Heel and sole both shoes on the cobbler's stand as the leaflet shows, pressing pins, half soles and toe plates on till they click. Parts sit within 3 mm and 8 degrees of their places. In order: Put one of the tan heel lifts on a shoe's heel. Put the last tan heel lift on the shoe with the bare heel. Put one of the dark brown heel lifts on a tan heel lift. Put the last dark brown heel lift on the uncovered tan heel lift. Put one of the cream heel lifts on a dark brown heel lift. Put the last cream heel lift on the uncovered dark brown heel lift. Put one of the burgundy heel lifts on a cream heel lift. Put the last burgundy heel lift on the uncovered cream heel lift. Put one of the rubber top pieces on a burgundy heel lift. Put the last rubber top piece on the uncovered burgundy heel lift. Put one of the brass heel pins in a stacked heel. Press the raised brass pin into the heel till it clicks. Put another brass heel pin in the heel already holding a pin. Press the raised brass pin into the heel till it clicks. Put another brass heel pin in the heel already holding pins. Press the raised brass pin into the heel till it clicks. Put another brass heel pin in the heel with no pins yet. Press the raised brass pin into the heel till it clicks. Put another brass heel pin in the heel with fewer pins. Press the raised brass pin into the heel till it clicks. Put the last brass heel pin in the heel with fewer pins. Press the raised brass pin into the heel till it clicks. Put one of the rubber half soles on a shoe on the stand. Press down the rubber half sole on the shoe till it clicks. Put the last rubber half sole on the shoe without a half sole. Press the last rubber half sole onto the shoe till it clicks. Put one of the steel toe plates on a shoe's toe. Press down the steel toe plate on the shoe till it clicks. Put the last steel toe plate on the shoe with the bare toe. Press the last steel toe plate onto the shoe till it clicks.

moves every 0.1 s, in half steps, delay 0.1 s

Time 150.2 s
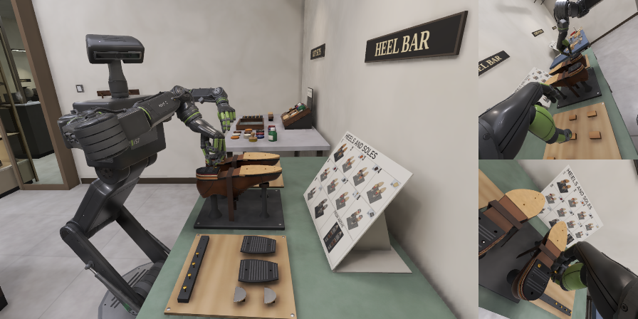C519 R477567442495597478600502491001t515538624i524555625m506554625r490541563l479539557e424530385 L481563551509594467476534591066t515494624i524412626m507413626r490459566l478461559e411529628

R495498496509500495500
R495500496508500496500
R497502497
R498504499
R498506499
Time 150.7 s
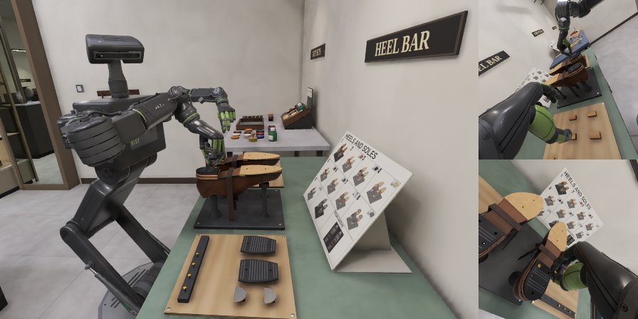C519 R477567442498598483600500491001t515538624i524555625m506554625r490541563l479539557e422532383 L481563550509594467477534591066t515494624i524412626m507413626r490459566l478461559e411529628

R498506499
R498504499
hold
hold
hold
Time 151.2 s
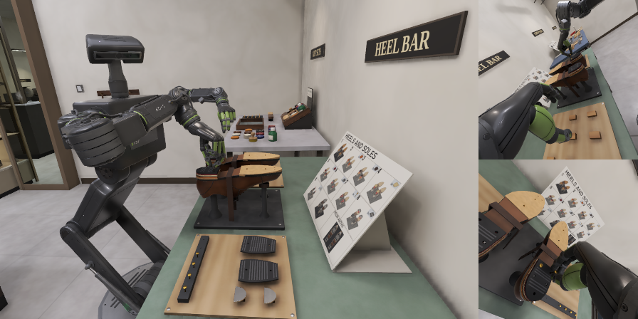C519 R477568442498598483600501491001t515538624i524555625m506554625r490541563l479539557e422533383 L481563551509594467477534591066t515494624i524412626m507413626r490459566l478461559e411529628

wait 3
R497502497
R498506499
R498506499
R500504497
Rt500502499
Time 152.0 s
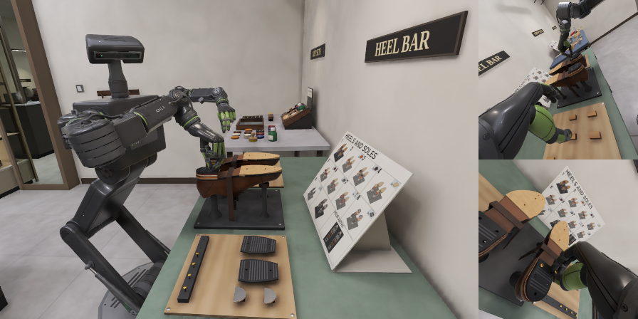C519 R477569442498598482600501491001t515539624i524555625m506554625r490541563l479539557e422533383 L481563551509594467477534591066t515494624i524412626m507413626r490459566l478461559e411529628

hold
hold
Ri500498500
Ri500499500
Rt500501500
Rt500499500i500502500m500501500
